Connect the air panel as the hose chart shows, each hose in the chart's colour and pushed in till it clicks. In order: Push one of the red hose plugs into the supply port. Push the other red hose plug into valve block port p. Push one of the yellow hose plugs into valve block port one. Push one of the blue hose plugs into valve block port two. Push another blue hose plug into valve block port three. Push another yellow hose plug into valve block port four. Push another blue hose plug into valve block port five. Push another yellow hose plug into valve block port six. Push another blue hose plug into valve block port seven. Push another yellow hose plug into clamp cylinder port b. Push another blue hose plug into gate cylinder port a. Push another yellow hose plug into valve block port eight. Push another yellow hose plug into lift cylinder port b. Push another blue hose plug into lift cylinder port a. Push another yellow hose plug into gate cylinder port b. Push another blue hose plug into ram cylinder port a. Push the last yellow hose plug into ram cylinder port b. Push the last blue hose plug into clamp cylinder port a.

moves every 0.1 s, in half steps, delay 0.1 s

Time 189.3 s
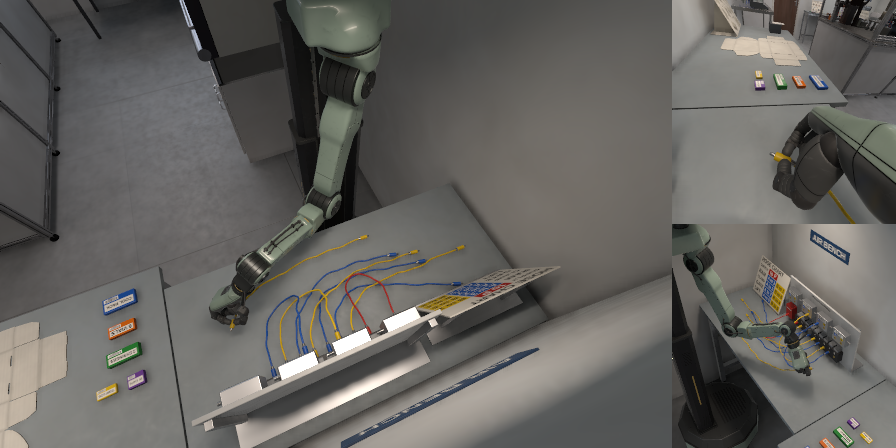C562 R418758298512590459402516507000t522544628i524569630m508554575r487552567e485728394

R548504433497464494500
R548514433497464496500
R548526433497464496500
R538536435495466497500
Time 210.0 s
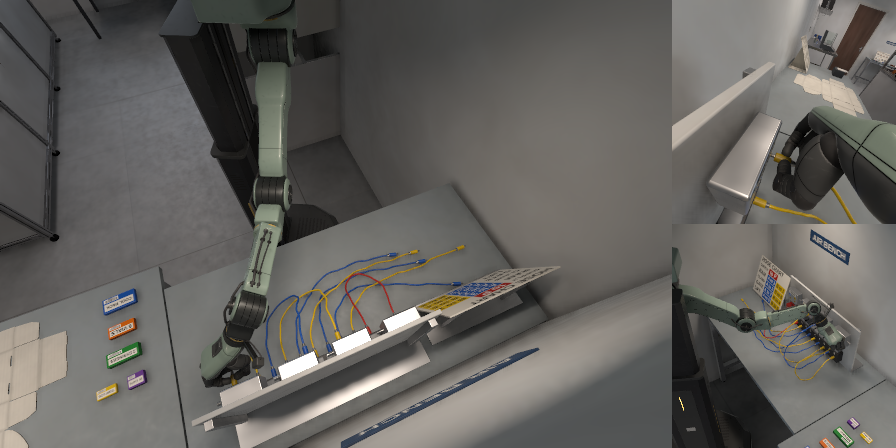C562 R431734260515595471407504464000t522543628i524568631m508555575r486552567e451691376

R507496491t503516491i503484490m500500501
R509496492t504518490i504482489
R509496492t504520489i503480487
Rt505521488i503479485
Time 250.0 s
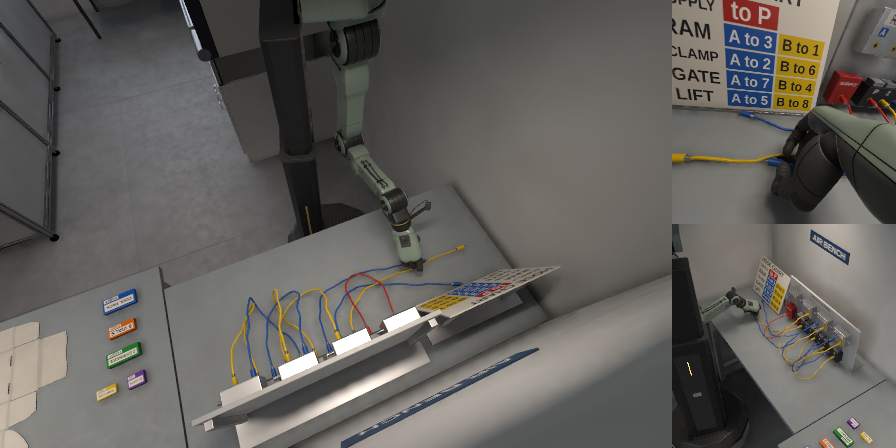C562 R571774364540591505501505400005t522539628i524574631m508552589r487549580e507734468

R518524489500496498500
R513526492
R502520500
R496510513500500500500
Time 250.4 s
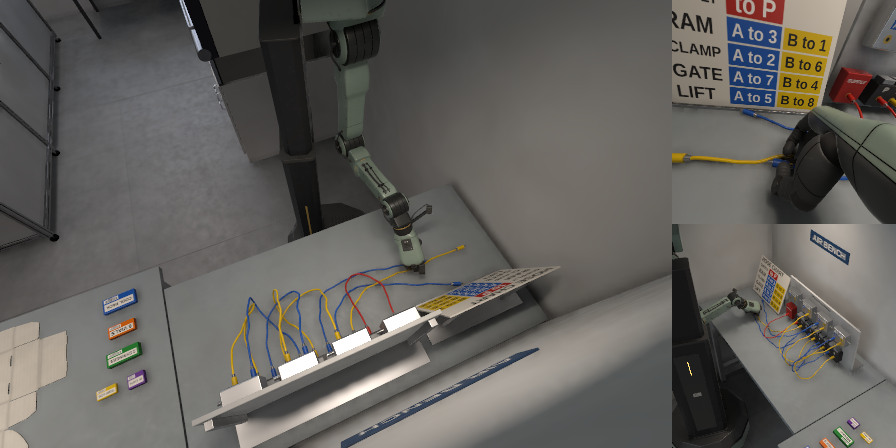C562 R574778362541591506503505400005t522539628i524574631m508552589r487549580e508734466

R493504521
R494502525
R496502523
R496508515
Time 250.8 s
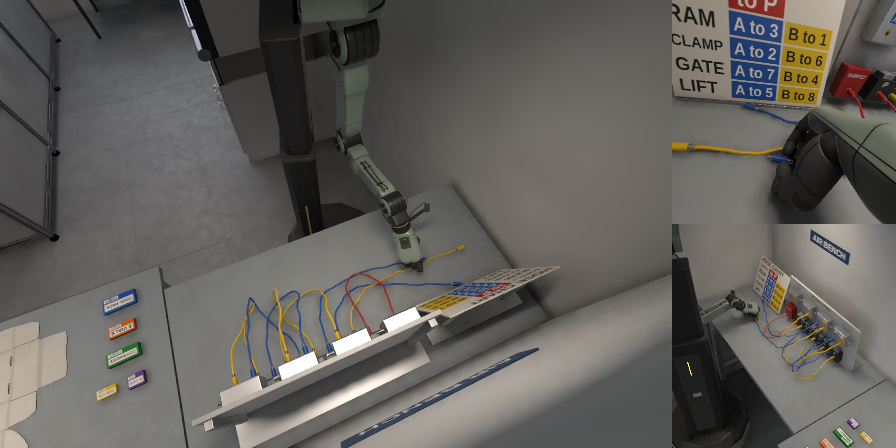C562 R572779366541591506503505400005t522539628i524574631m508552589r487549580e506734470

R499512506
R502508498
R501504494
hold
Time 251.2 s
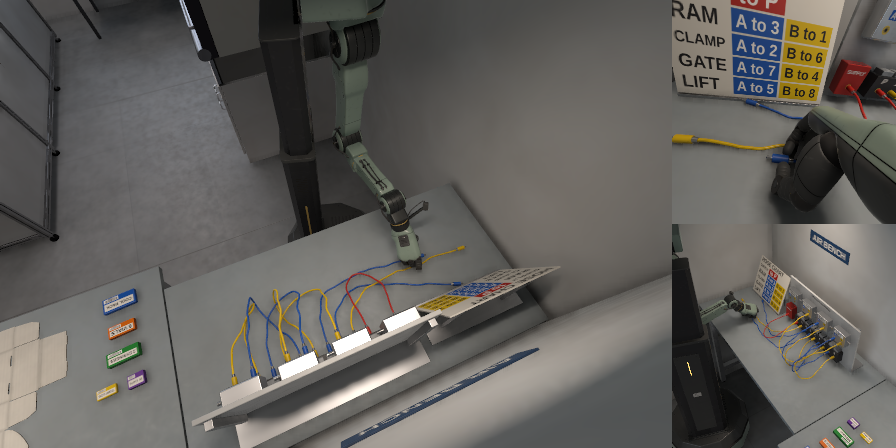C562 R572781368541591506503505400004t522539628i524573630m508552589r487549580e505734471

R502504498
Ri499502501
hold
hold
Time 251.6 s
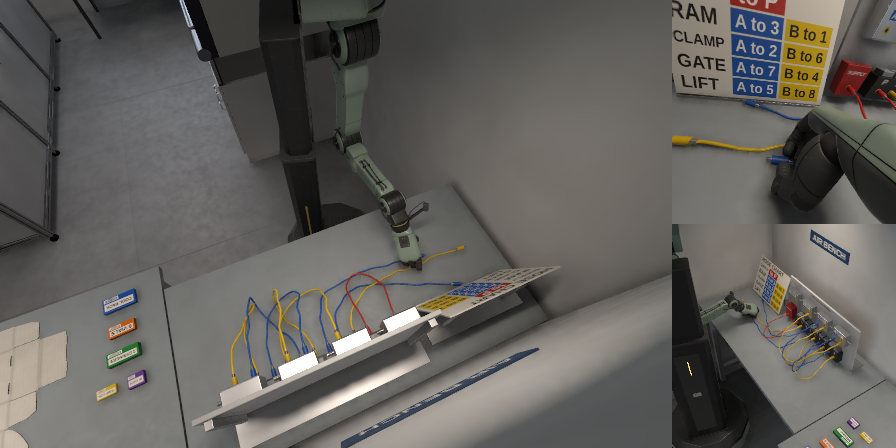C562 R572781367541591505503505400004t522539628i524572630m508552589r487549580e506734471

R502502500i499503501
R504500501
hold
R502504500
hold
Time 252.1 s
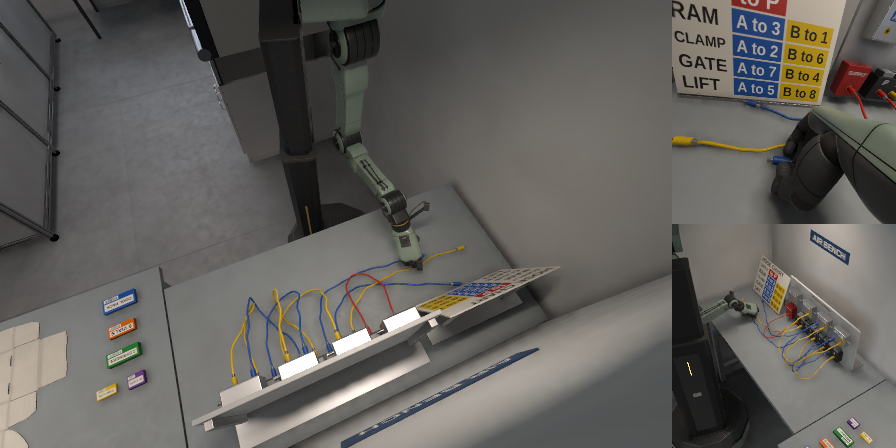C562 R573781367541591506503505400005t522539628i524574631m508553589r487549580e506734471

hold
Rt500501500i500499500
Rt500505500i500495500
hold
hold
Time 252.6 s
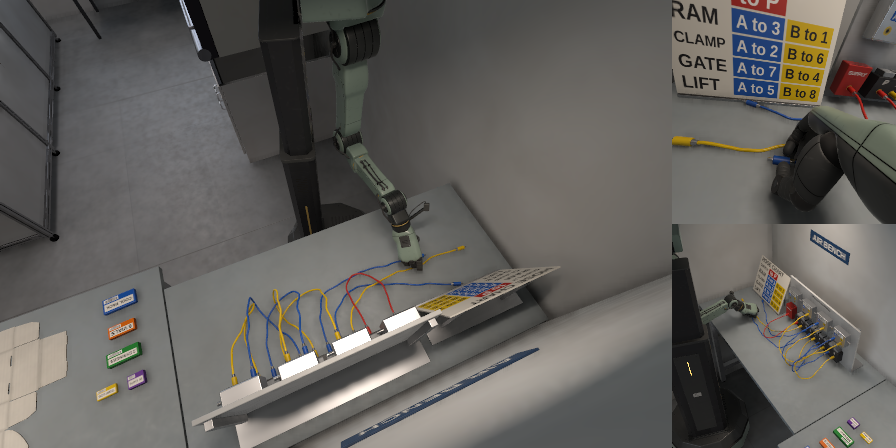C562 R573781367541591505503505400003t522541628i524573631m508553589r487549580e506734470

Rt500498500i500499500
Rt501502498i501496498m500500499r500500499
R500500502m500500498r500500498
R498480502502510502500i501495498m500500497r500500497
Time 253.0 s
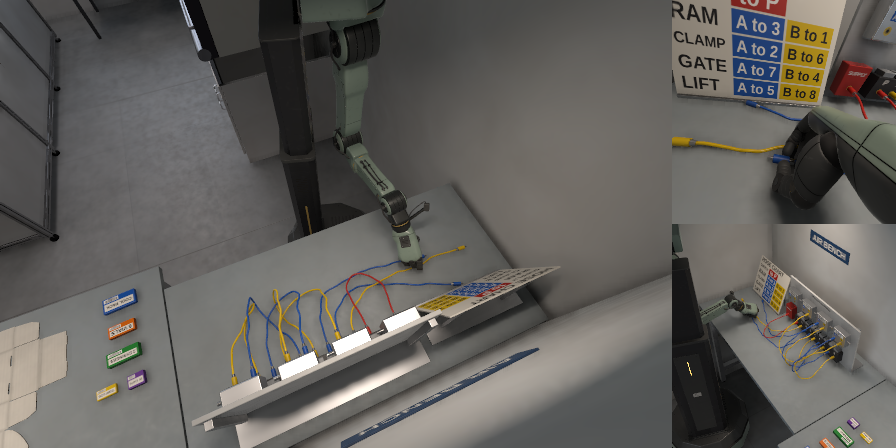C562 R573781367541591505503505400000t522542628i524571631m508553589r487549579e506734470

R494454501502522502500t500503499m500500497
R475436494501528504500t500504499r500500498
R453432486503528504500i501495498m500500498
R440436482503530504500t500505498i501494497r500500498
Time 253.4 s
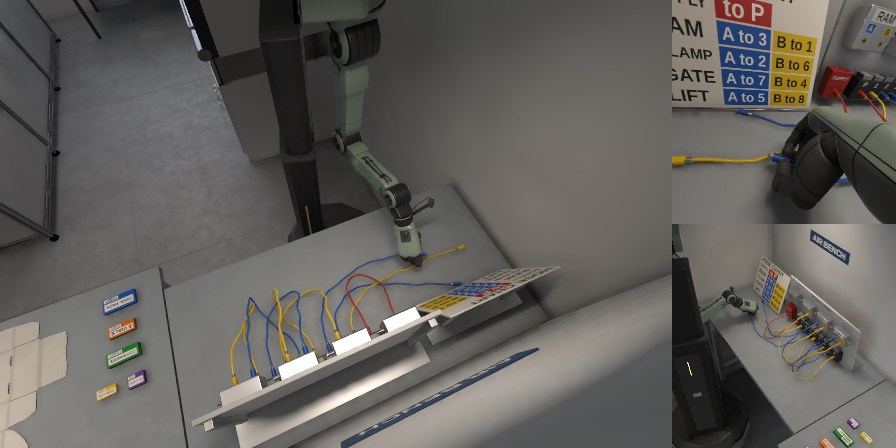C562 R570772366540592501489505401000t523543628i525570630m508553586r487549576e505734471

R438442478503534504500t500506498
R435444472503534504500t500507497i501493497m500500499
R435442464503534506500i501492496r500501499
R444442455501534506500t501508496m500500498
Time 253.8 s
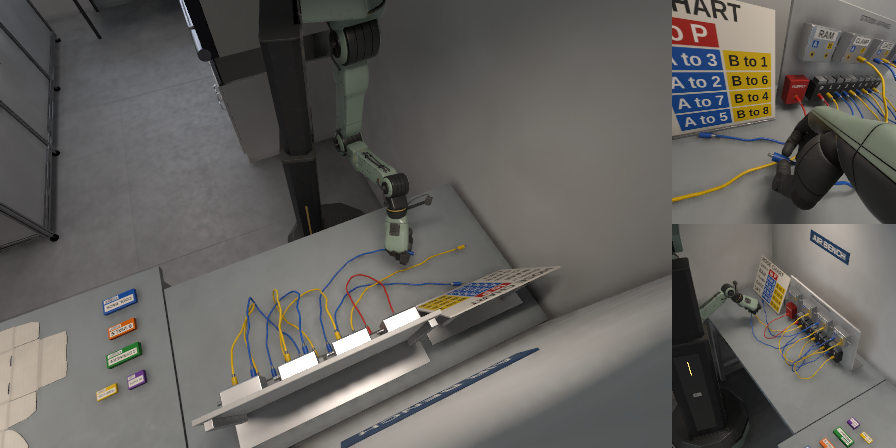C562 R557759361538592493466507406000t523543628i524570631m508553585r487549575e507734469

R455444447501534506500t501509496i502491495
R463446439503534506500
R466444433503536506500t501510495i502490494m500500499r500500499
R470442428503536506500
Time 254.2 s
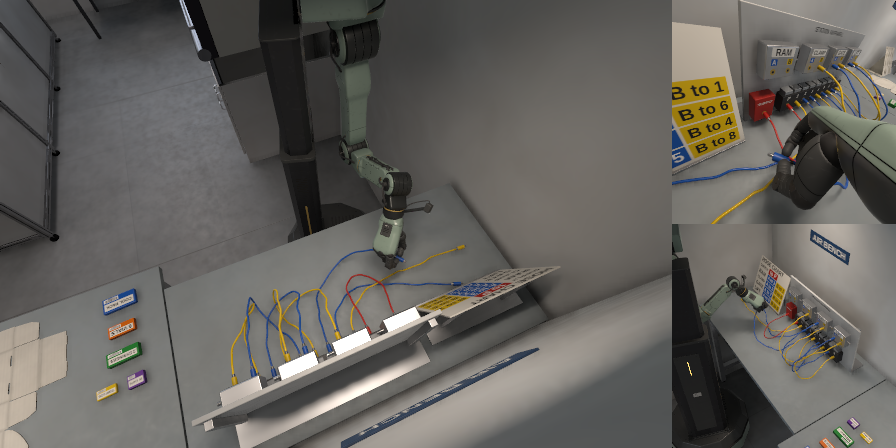C562 R546747350532594485443507418000t523544628i525569631m508553583r487550574e512734455

R471442426503534506500t501511495i502488494m500500499
R474446427501534506500
R479452433501534506500t501512494i502488493m500500499r500500499
R484462438503532504500
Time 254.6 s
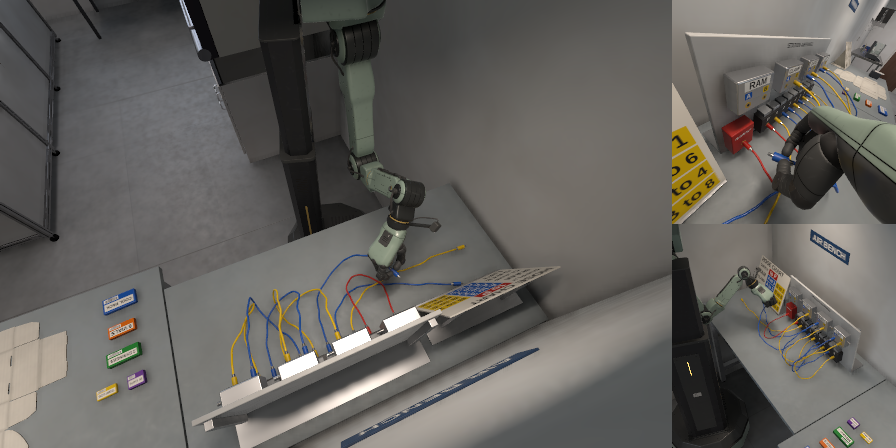C562 R539735334524595479423506437000t523544629i525569631m508553582r487550573e521729434

R490474441501528504500t501514493i502487492m500500499
R503498443501526504500
R513518447501524504500t501515492i503486491m500500499r500501499
R511516468
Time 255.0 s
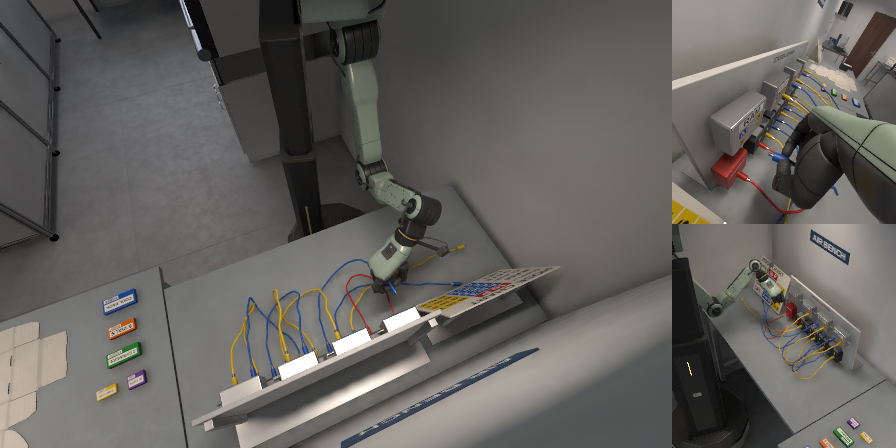C562 R537730320517596476410505456000t523544629i524569631m508553581r487550572e527721419

R504504489t502516491i504485490m500500499r500501499
Ri504484490m500501499r500500499
Rt501514492i503486491m500501497r500501497
Rt501510495i502489494
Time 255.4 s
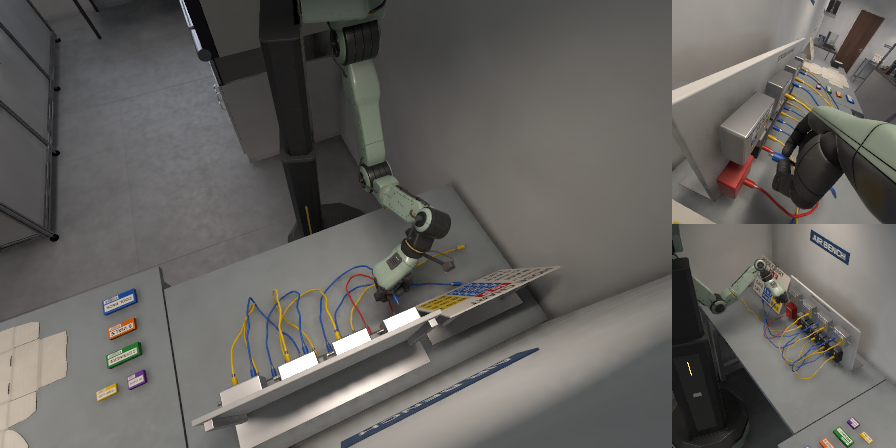C562 R538732316514596475408504461000t523544629i524569631m508553580r487551571e529719415

Rm500501497r500501497
R500502500500502500500
R505506491496504499500
R512512478491506497500
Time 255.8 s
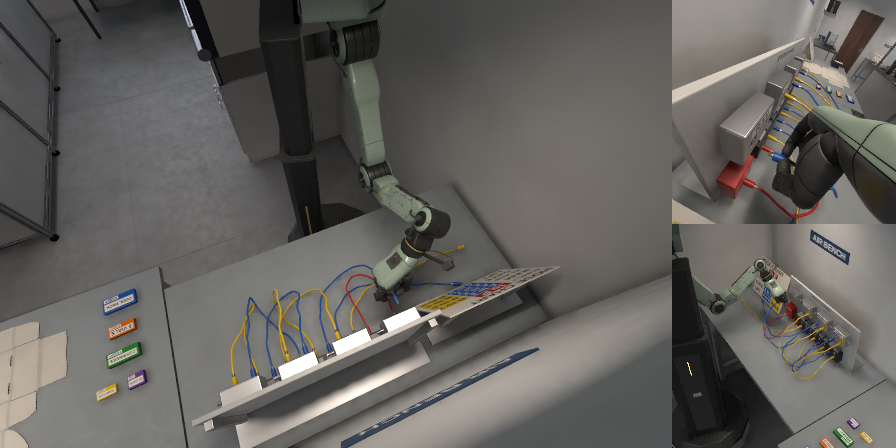C562 R538732316514596475408504461000t523544629i524569631m508554576r487552568e529719416

R514512473493506497500
R511506478t501511494
R507500483t501512494i503488493
R504498487t501510495i502489494m500500499
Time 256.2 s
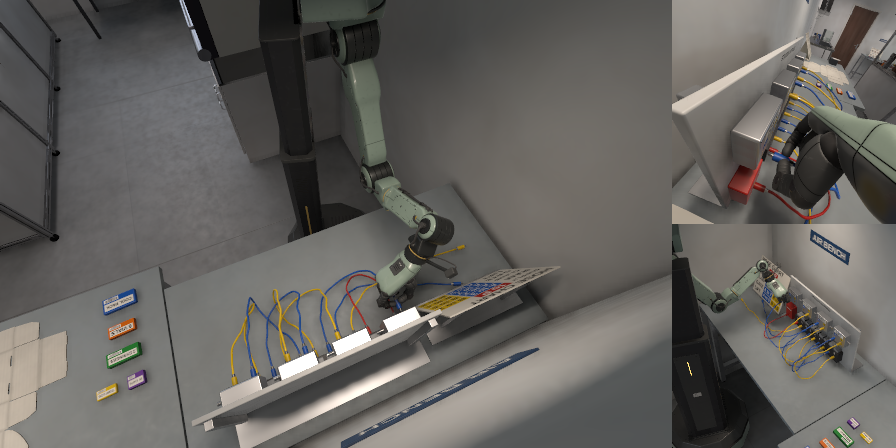C562 R541734311515594471407504465000t523544629i524569631m508554576r487552567e530718414

R505498491498500500500
R505498491t501511494
R504500489t502513493i503487492
R504498489t502515491i503485490
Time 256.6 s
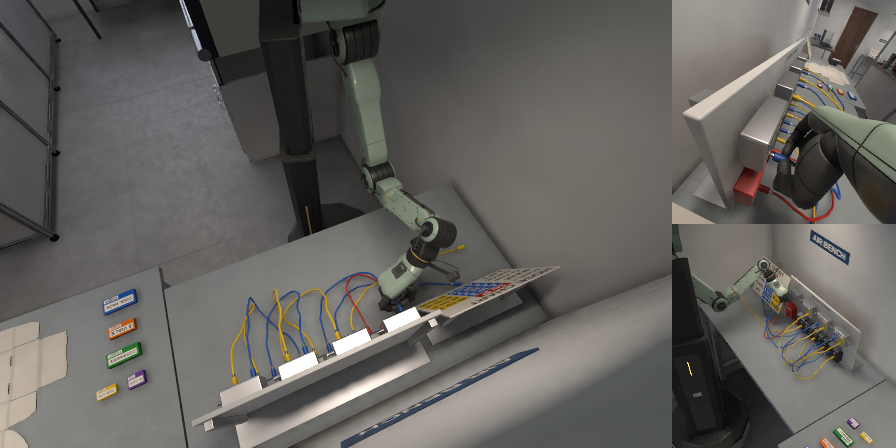C562 R542734309515594470407503465000t522544629i524569631m508554575r487552567e531717412

R507498493t504517491i504482489
R509496492t505519489i504480487
Rt506521487i505478485
hold
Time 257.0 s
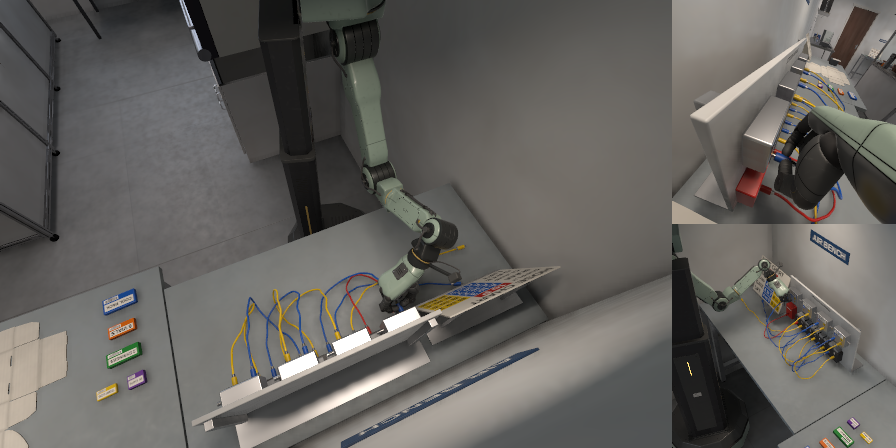C562 R542734308515594470406503465000t520544628i524569631m508554575r487552567e531716412

hold
R512496490
R517496483
R519496479
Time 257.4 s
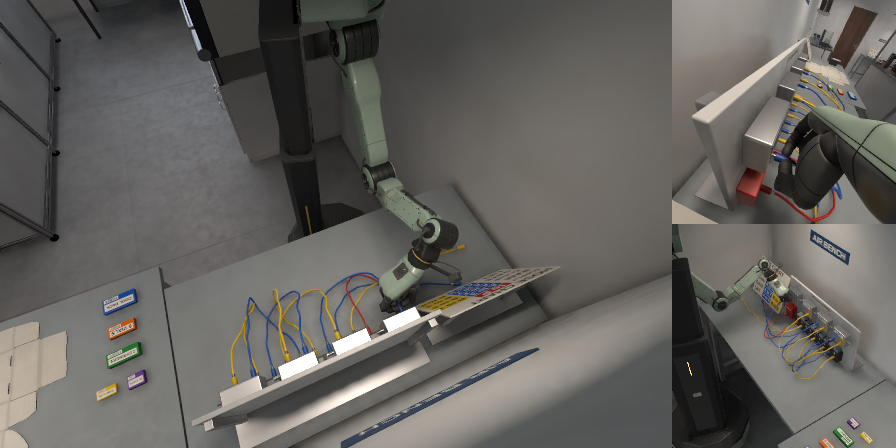C562 R543734308515594470406503465000t520545628i524569631m508554575r487552567e531716411

R520498476
R519496481
R516494485
R511496492
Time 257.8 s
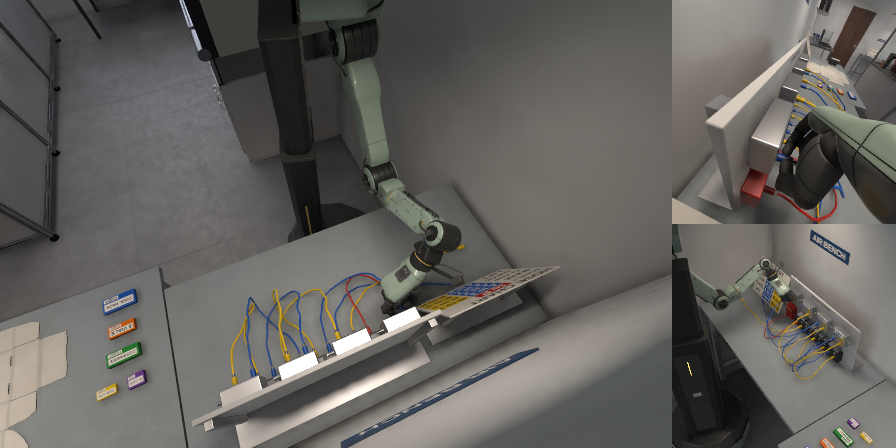C562 R543734306514594470406504466000t519545627i524570632m508554575r487552567e532715410

R504498499
R501498504
R501498506
R501498506
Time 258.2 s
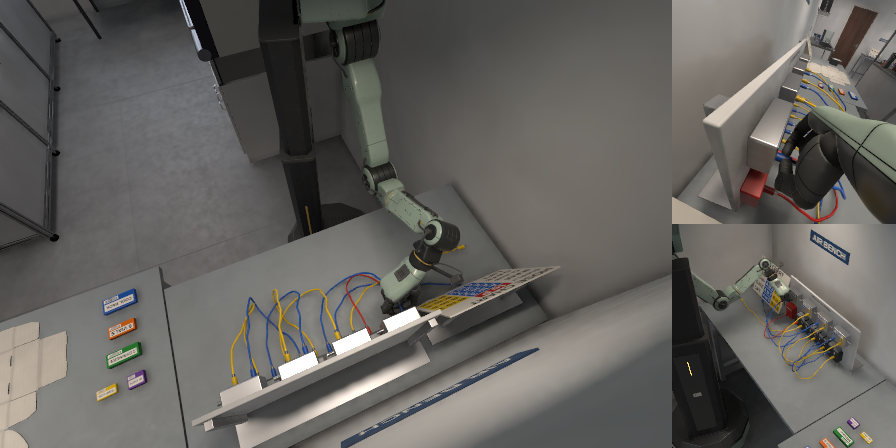C562 R543734307515594470406504465000t521545628i524570631m508554575r487552567e532716411

hold
Rt504521487
hold
Rt503516491i504483490
Rt501506497i501494497
Rt500499500i501500500
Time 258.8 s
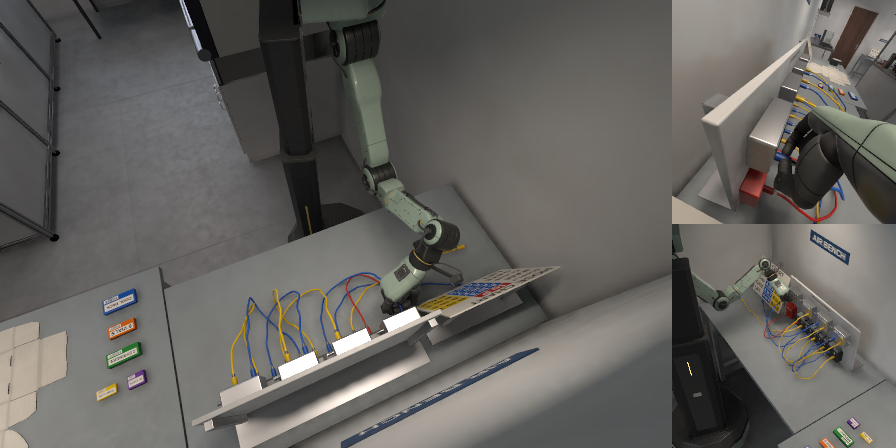C562 R543734307515594470406504465000t521545628i524569631m508554575r487552567e532716411

Ri500501500
Rt500499500i500501500
Rt500498500
Rt500496500i500502499
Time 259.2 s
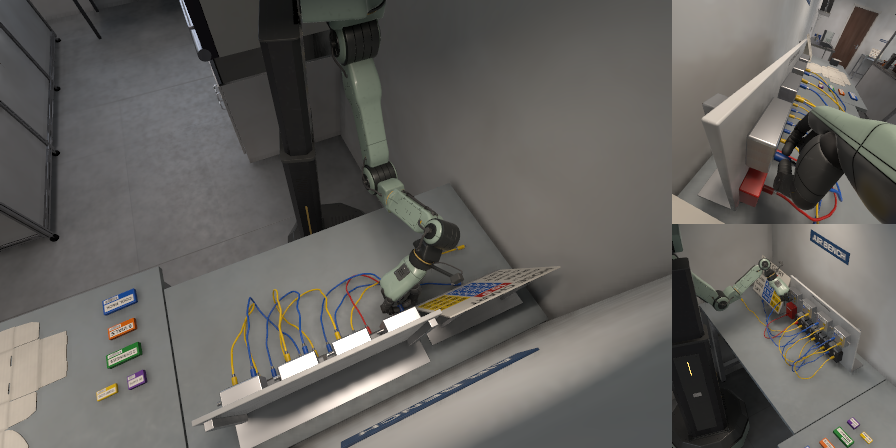C562 R543734307515594470407503465000t521544628i524571632m508554575r487552567e532716411

Ri499504499
hold
Ri500502500m500500501r500500501
R498498500i500499500m500499506r500498505
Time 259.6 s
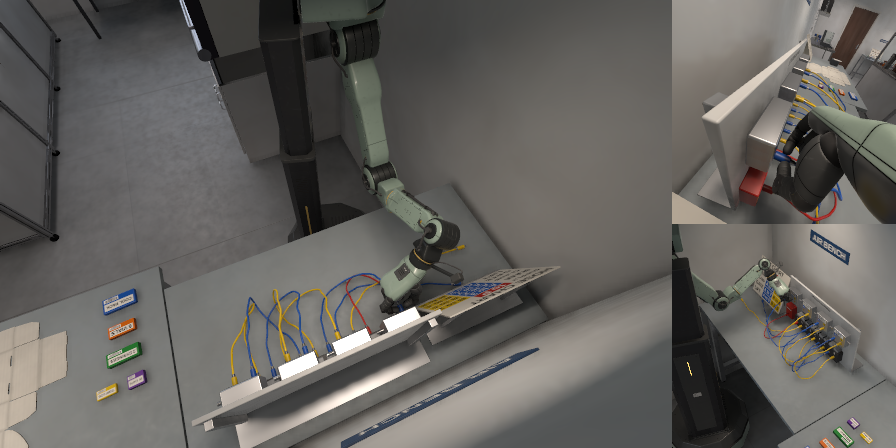C562 R543734307515594470407503464005t521540628i524575631m508554575r487552567e532716411

R497486505t501499501m500497509r500497508
R494474511m500498509r500497508
R488468526m500500507r500499507
R485468541m500501505
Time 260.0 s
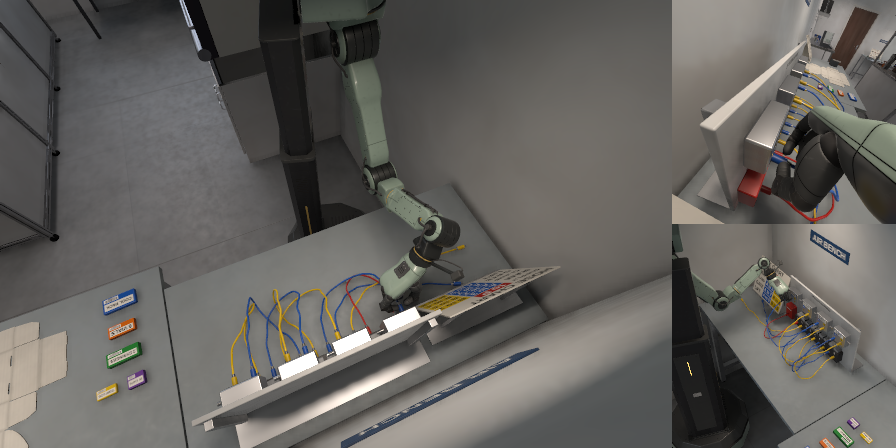C562 R543731309515594470407503464004t522539629i524574631m508552584r487549575e531716411

R486472559500496500500m500500503r500500503
R494480572502492500500m500500502
R526498573502484498500
R558516567500474498500m500500501
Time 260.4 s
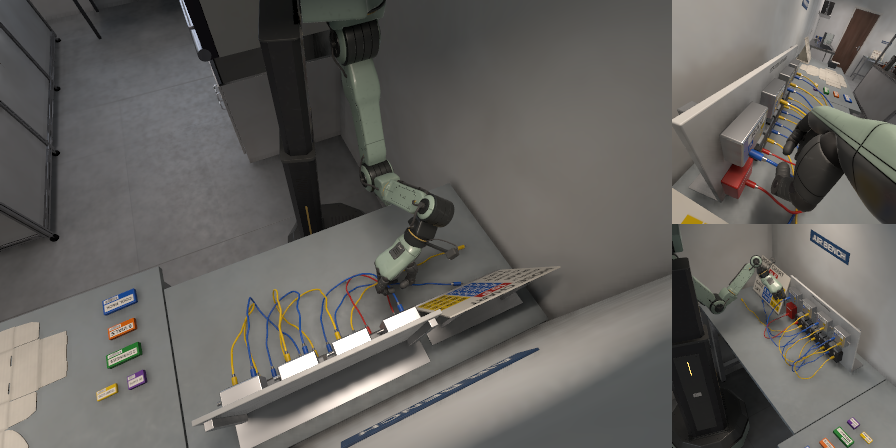C562 R540725321516594470408503462005t522539629i524574631m508552588r487548579e529720418

R566530558500468498500
R563536548502466498500
R565540548502464498500
R567544552499462496500
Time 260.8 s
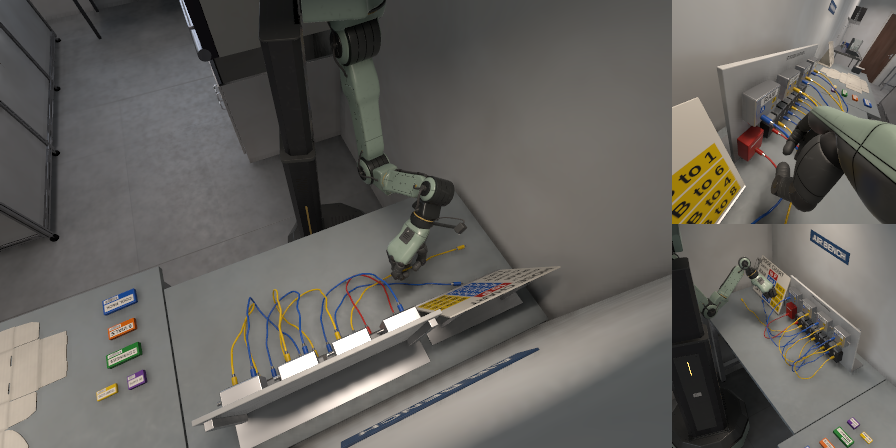C562 R553730334523594474419504442005t522539629i524574631m508552589r487548579e528726430

R570548553499462496500
R572550555499462496500
R574550555499462496500
R572550555499462496500
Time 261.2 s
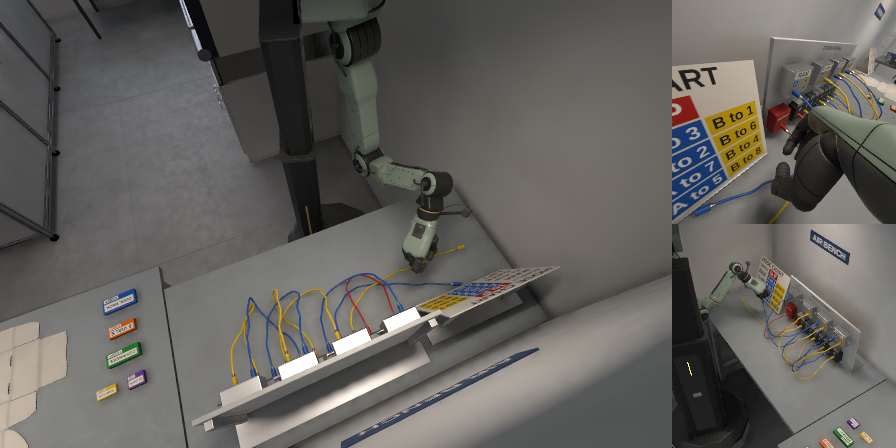C562 R569740346531593482438505421005t522539629i524574631m508552589r487548579e524731443

R572552555499462496500
R572552555499464496500
R572550553499464496500
R571548551499462496500
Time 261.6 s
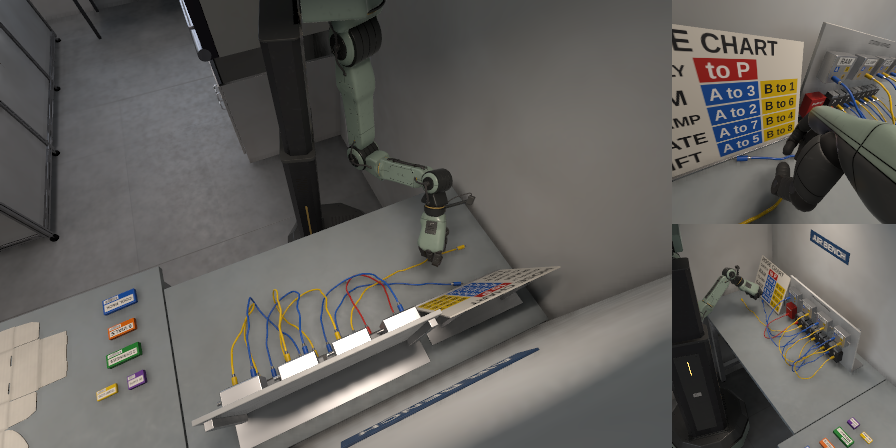C562 R585751358536593491463505407005t522539629i524574631m508552589r487548579e520733452

R565546548499462496500
R560546543499464496500
R553546538501470496500
R549548536501476496500
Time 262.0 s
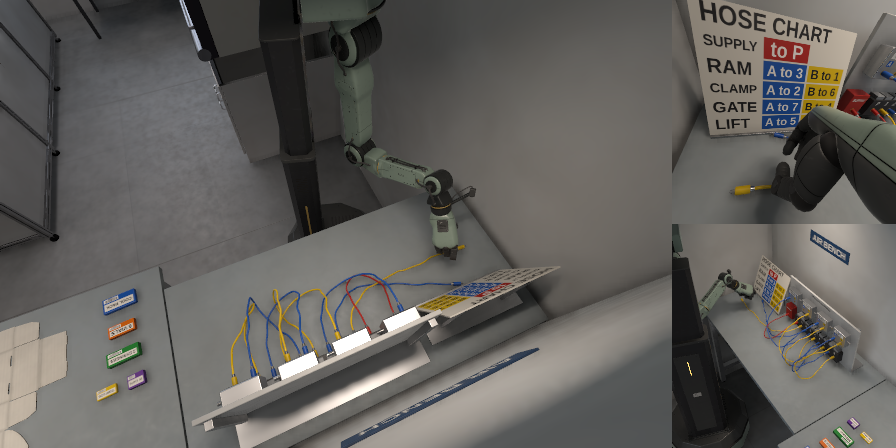C562 R600762369539592501490505401005t522539629i524574631m508552589r487548579e517734456

R546552533499476496500
R543550529499476496500
R525530518500486498500
R507510505
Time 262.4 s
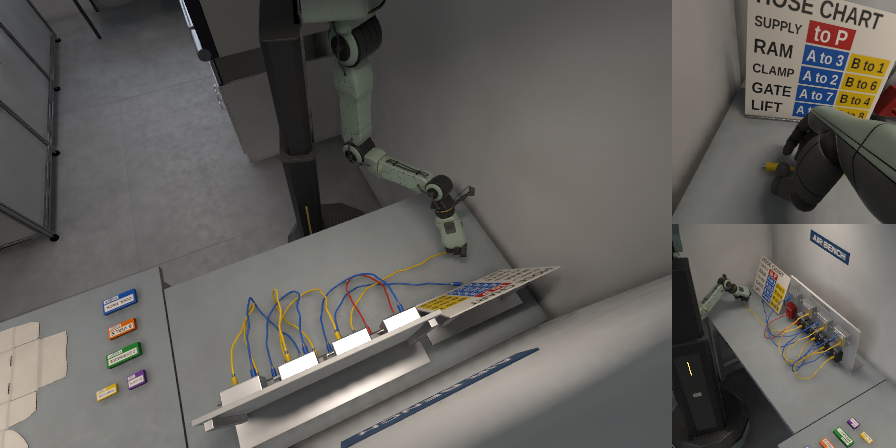C562 R610772377540591509509505401005t522539629i524574631m508552589r487548579e517734458

hold
hold
R505512491500494500500
R508524485500490500500
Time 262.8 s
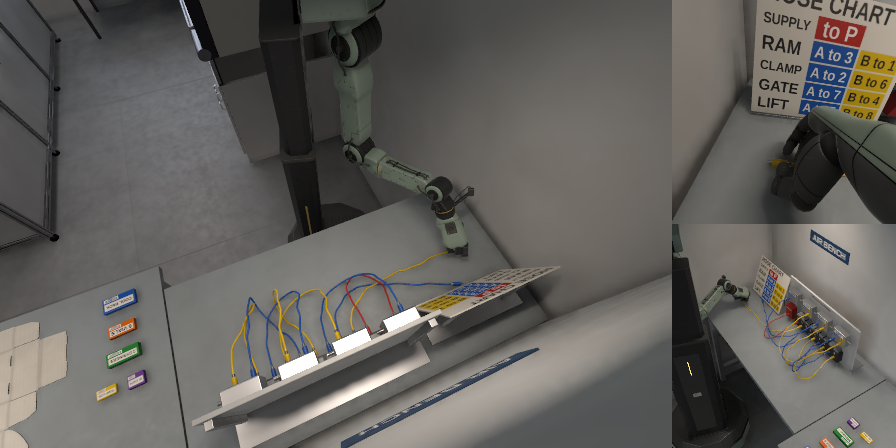C562 R611774378540591509511505401005t522539629i524574631m508552589r487548579e516734458

R504528489
R501524496500498498500
R500520500
R498514502
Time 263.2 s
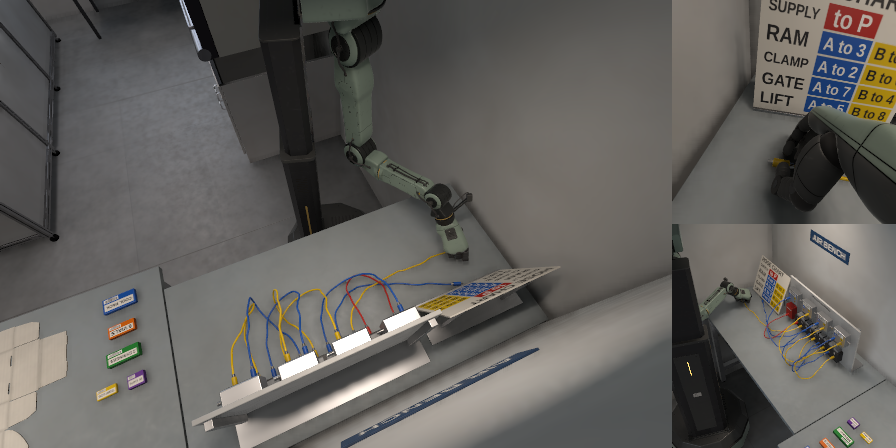C562 R612779376540591511516505401005t522539629i524574631m508552589r487548579e517733457

hold
R500502500
hold
hold
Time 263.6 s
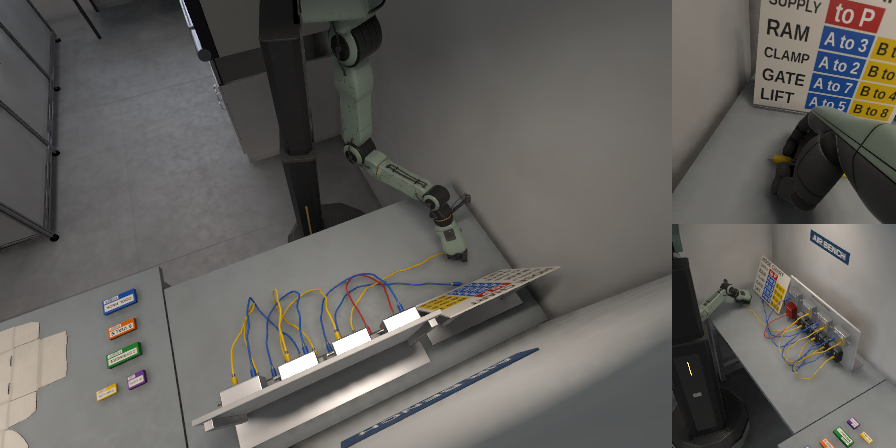C562 R612781376540591511516505401005t522539629i524574631m508552589r487548579e517734457

Rt500501500i500498500
Rt500505500i501495500
Ri501494500
Ri501494500
Rt501503498i501496498
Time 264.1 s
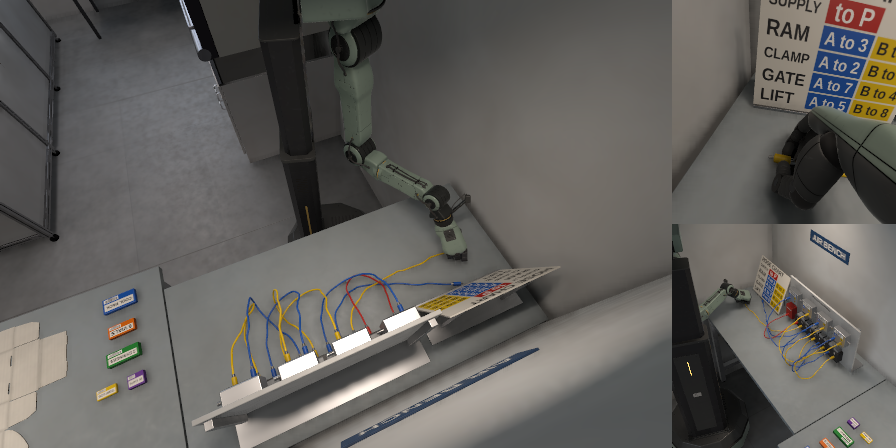C562 R612781376540591511516505401000t522542629i524571631m508552589r487548579e517734457

Rt502511493i502489493m500500497r500501497
Rt503520488i504482487m500500496r500500496
Rt503521487i504481487
R500496500500502500500t503522487i505480488m500500496r500500497
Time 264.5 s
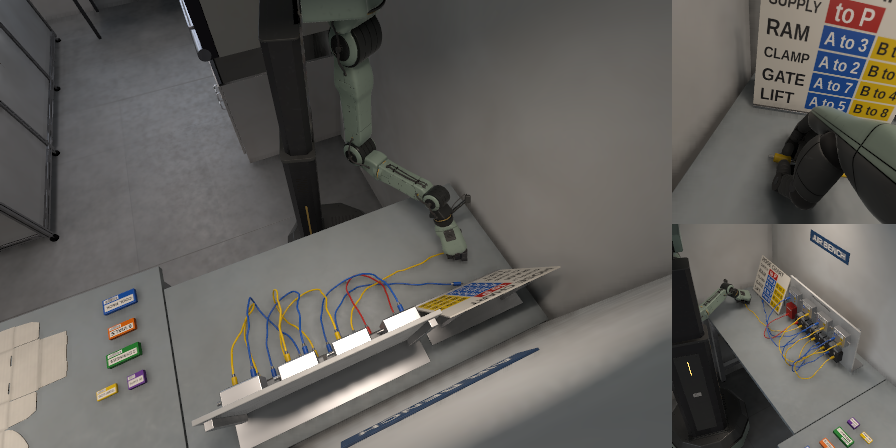C562 R612781376540591511516505401000t523543628i524568630m508552587r487549577e517734457

R498474500502512502500i504480488m500500496r500500497
R490448500502520502500t502520489i504481489m500500496r500500497
R461436496502520502500t501516491i503485491m500500496r500501497
R428440496502518502500t502518490i504483490m500500496r500501497
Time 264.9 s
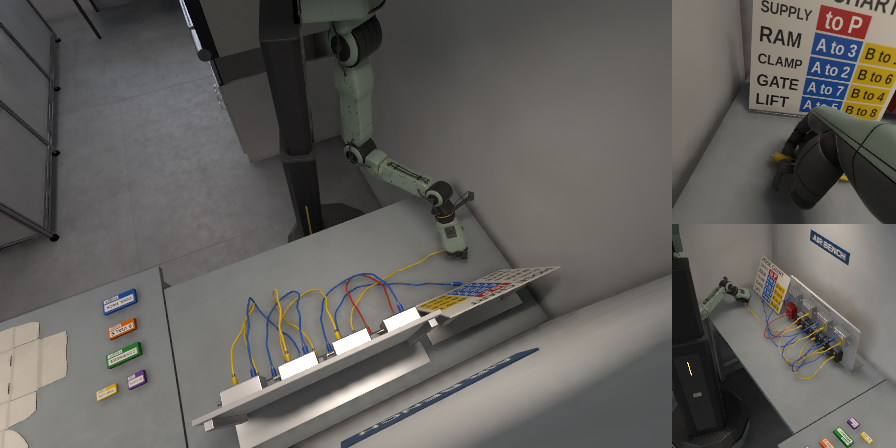C562 R611775376540591509508506400000t523543628i525568630m508552582r487549573e517734457

R406452493504518501500t502521488i503481488r500501497
R393470491504520501500t503522487i503480487m500501497r500501497
R391480490502520502500
R391484492502518502500m500501498r500501498
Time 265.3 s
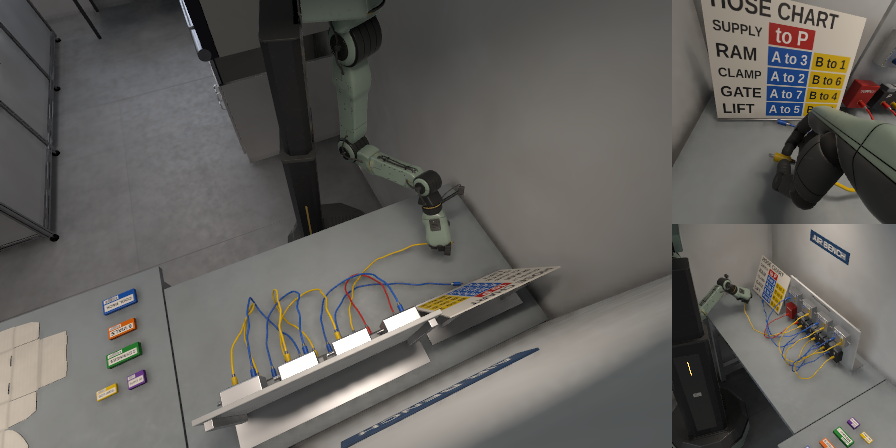C562 R592765374541591505493508401000t523544628i525569631m508553578r487550570e510734463

R389486492502518502500r500502498
R389486492503518504500
R389486490503518504500
R389486490502518502500
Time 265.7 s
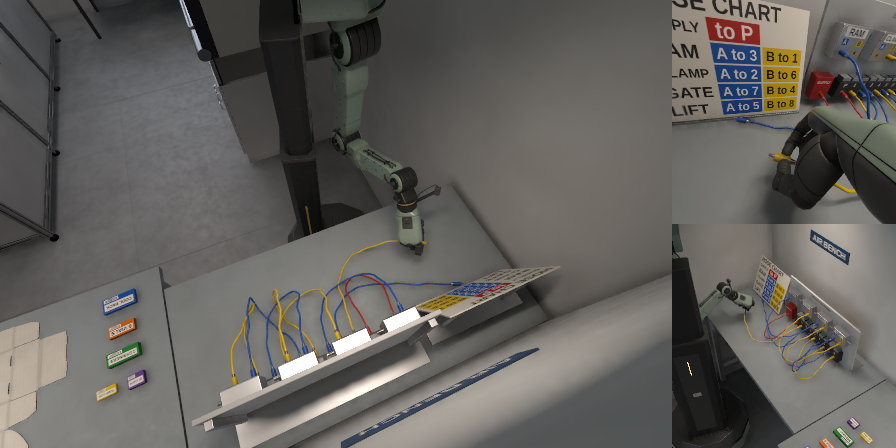C562 R568762372541591501480510403000t523544628i525569631m508554576r487552567e504734472

R389486492502518502500
R389486492503518504500
R389490490503520504500
R391498490503522504500
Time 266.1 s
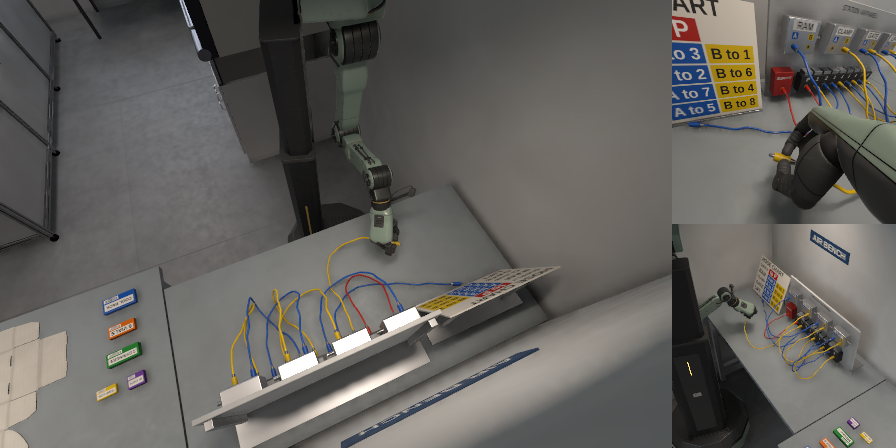C562 R544758370540592498467512406000t523544628i525569631m508554576r487552567e504733479

R399524492503520504500
R410540493503520504500
R420502495503522504500
R426456494503524504500
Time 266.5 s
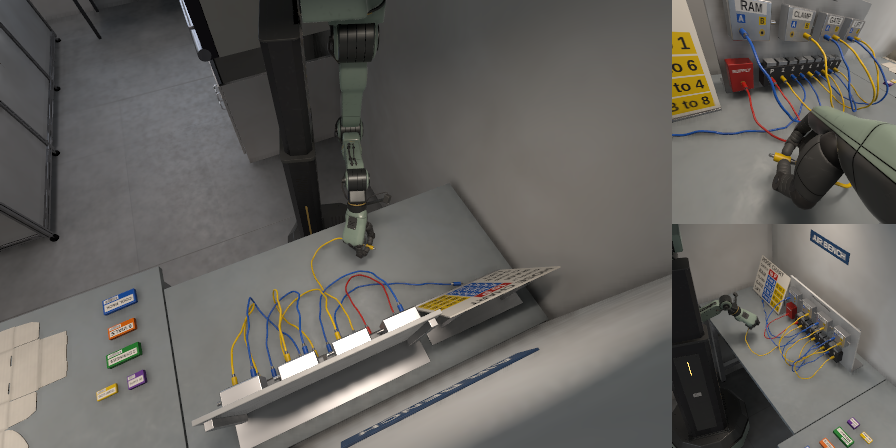C562 R522762368539592494453514413000t523544628i525569631m508554576r487552567e508733482

R415460488503522504500
R402486484503518504500
R404492471503520504500
R422482456503524504500
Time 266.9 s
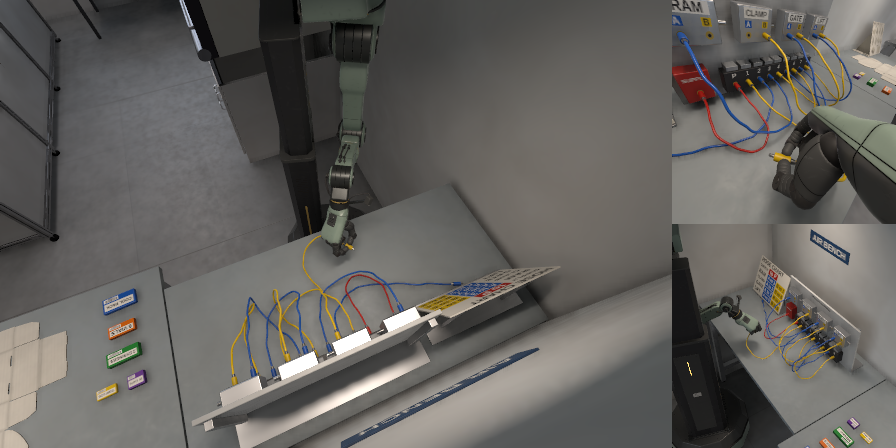C562 R503756366536592489440515421000t523544628i525569631m508554576r487552567e511734476

R472462440505524503500
R520444428505524503500
R548436425503522504500
R559436427502520502500
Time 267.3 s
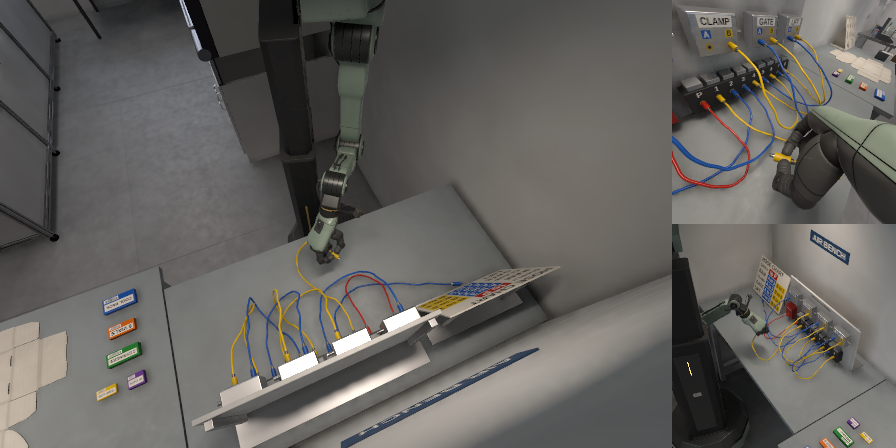C562 R496749353533593485427516434000t523544628i525569631m508554576r487552567e508734459

R561438429502518502500
R559442427502514502500
R562448425502514500500
R564456422502516500500
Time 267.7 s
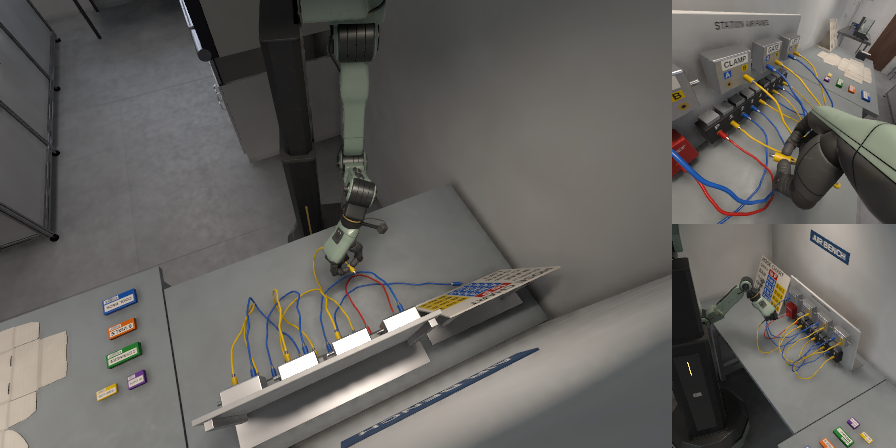C562 R509735337529594483418515445000t523544628i525569631m508554576r487552567e511730435

R564470420502516502500
R562486421502516502500
R549508429502514500500
R533526440500512500500
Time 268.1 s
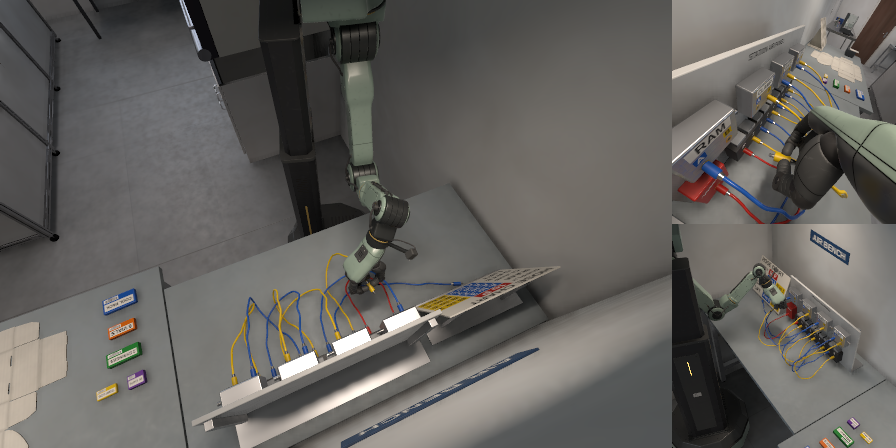C562 R523729319526595481411516456000t523544628i525569631m508554576r487552567e519721415

R515522467
R503508491
hold
hold
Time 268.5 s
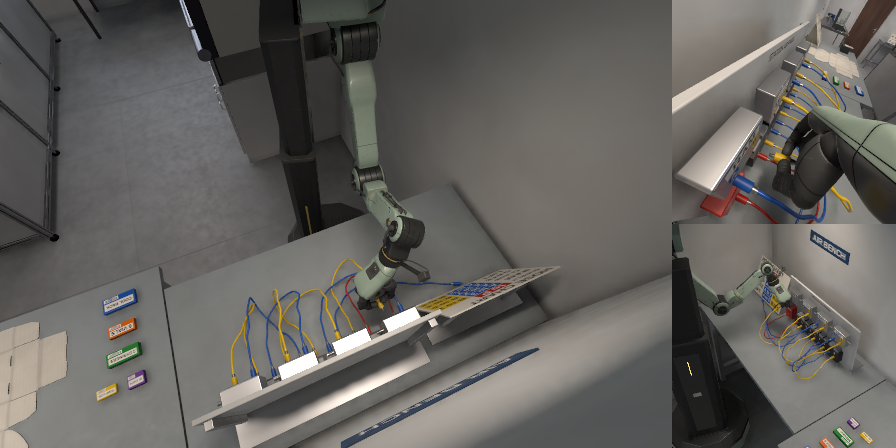C562 R527732311525595480409516461000t523544628i525569631m508554576r487552567e522717410

hold
hold
hold
R498500500500502500500
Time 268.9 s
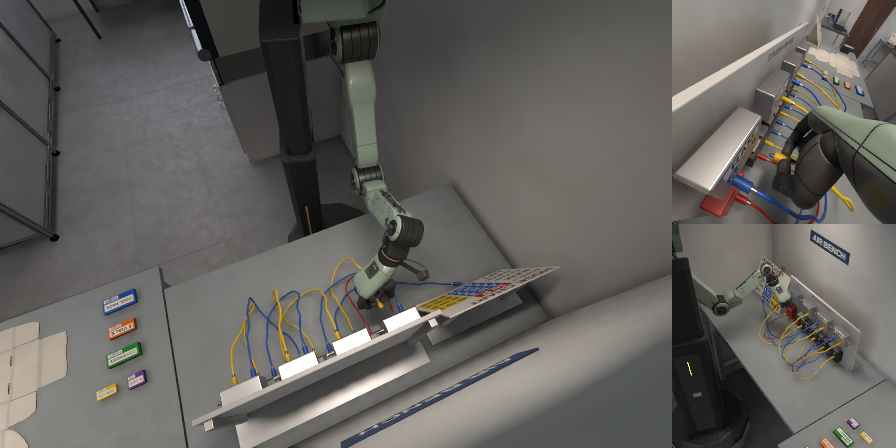C562 R527732311525595480409516461000t523544628i525569631m508554576r487552567e522718410

hold
hold
hold
R508508485496502499500
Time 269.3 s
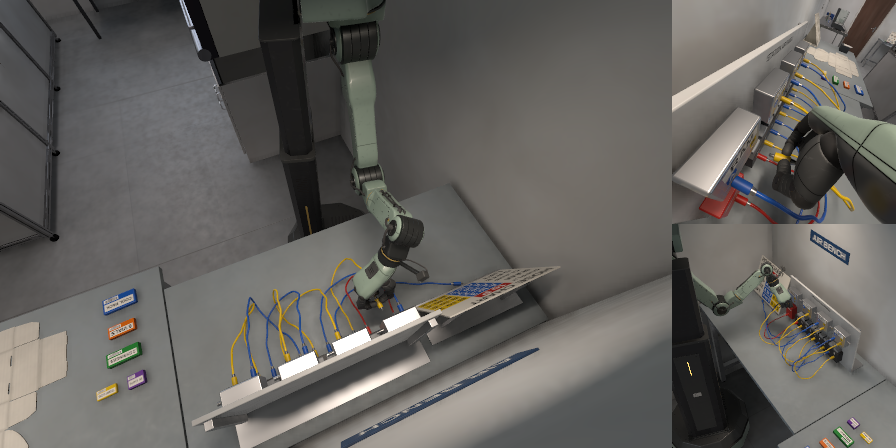C562 R527732311525595480409516462000t523544628i525569631m508554576r487552567e522718410

R513514471493506497500
R514510473496506499500
R509502480
R506500485
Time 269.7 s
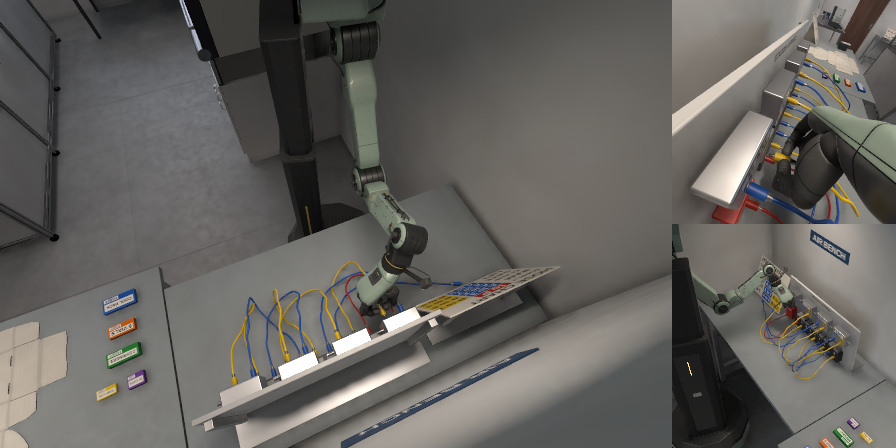C562 R530734306525594476408516465000t523544628i525569631m508554576r487552567e523716409

R504498489
R505498491
R506500489
R506502489
